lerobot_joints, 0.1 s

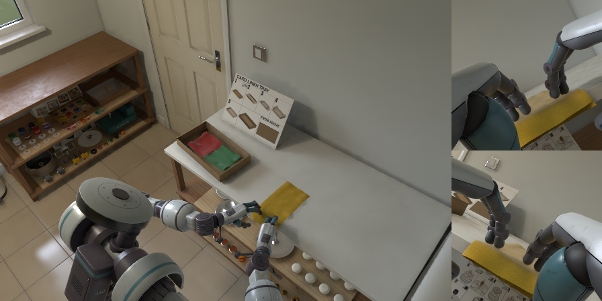R joints 55 65 -43 128 -12 -30 80, 699 -195 798, 60 32 -74, 71 21 67, 65, tips 21 15 154, 30 101 155, 6 101 155. L joints 72 29 -66 124 -21 -66 72, 696 -99 799, 62 -27 -74, -73 15 -67, 64, tips 21 -16 153, 30 -100 154, 6 -100 154. Torso joints 307. Base. Camera -57 -802 2293, 47 53 -71, 71 -70 -6
{"right_j1.pos": 54.6, "right_j2.pos": 65.2, "right_j3.pos": -43.1, "right_j4.pos": 127.7, "right_j5.pos": -12.3, "right_j6.pos": -29.9, "right_j7.pos": 80.2, "right_grip.pos": 55, "right_thumb_x.pos": 21.5, "right_thumb_y.pos": 15.3, "right_thumb_z.pos": 153.5, "right_index_x.pos": 29.9, "right_index_y.pos": 100.7, "right_index_z.pos": 154.5, "right_middle_x.pos": 5.8, "right_middle_y.pos": 100.7, "right_middle_z.pos": 154.5, "left_j1.pos": 71.9, "left_j2.pos": 28.8, "left_j3.pos": -66.3, "left_j4.pos": 123.8, "left_j5.pos": -21.4, "left_j6.pos": -65.6, "left_j7.pos": 71.5, "left_grip.pos": 54, "left_thumb_x.pos": 21.0, "left_thumb_y.pos": -15.8, "left_thumb_z.pos": 153.0, "left_index_x.pos": 30.0, "left_index_y.pos": -99.6, "left_index_z.pos": 154.5, "left_middle_x.pos": 5.5, "left_middle_y.pos": -100.2, "left_middle_z.pos": 154.5, "t1.pos": 307.3, "forward.pos": 0.0, "left.pos": 0.0, "turn_left.pos": 0.0}

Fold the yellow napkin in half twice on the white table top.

{"right_j1.pos": 52.1, "right_j2.pos": 64.3, "right_j3.pos": -41.1, "right_j4.pos": 127.3, "right_j5.pos": -15.7, "right_j6.pos": -28.8, "right_j7.pos": 81.7, "right_grip.pos": 53, "right_thumb_x.pos": 21.5, "right_thumb_y.pos": 16.3, "right_thumb_z.pos": 153.5, "right_index_x.pos": 29.9, "right_index_y.pos": 99.7, "right_index_z.pos": 155.2, "right_middle_x.pos": 5.8, "right_middle_y.pos": 99.7, "right_middle_z.pos": 154.6, "left_j1.pos": 71.2, "left_j2.pos": 28.9, "left_j3.pos": -66.4, "left_j4.pos": 123.5, "left_j5.pos": -23.7, "left_j6.pos": -64.5, "left_j7.pos": 72.2, "left_grip.pos": 54, "left_thumb_x.pos": 21.1, "left_thumb_y.pos": -16.2, "left_thumb_z.pos": 153.0, "left_index_x.pos": 29.9, "left_index_y.pos": -99.0, "left_index_z.pos": 154.5, "left_middle_x.pos": 5.5, "left_middle_y.pos": -99.5, "left_middle_z.pos": 154.5, "t1.pos": 307.2, "forward.pos": 0.2, "left.pos": -0.1, "turn_left.pos": 0.0}
